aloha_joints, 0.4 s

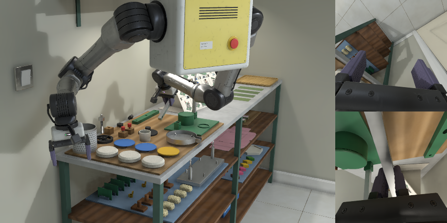R joints 22 7 -17 84 -16 -95 -109, 563 -257 120, 25 -42 -87, 87 50 0, 16. L joints 59 8 133 135 132 90 7, 55 447 149, -1 -9 -100, 30 95 -9, 94. Torso joints 550. Base. Camera -1156 894 668, 80 -53 -28, -55 -84 2
[1.032, 0.138, 2.323, 2.352, 2.310, 1.574, 0.126, 1.00, 0.384, 0.115, -0.291, 1.472, -0.281, -1.659, -1.894, 0.17, 0.550, 0.000, 0.000, 0.000]

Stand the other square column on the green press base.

[1.032, 0.138, 2.322, 2.353, 2.310, 1.575, 0.126, 1.00, 0.233, 0.183, -0.541, 1.748, -0.774, -1.768, -1.780, 0.09, 0.550, 0.000, 0.000, 0.000]
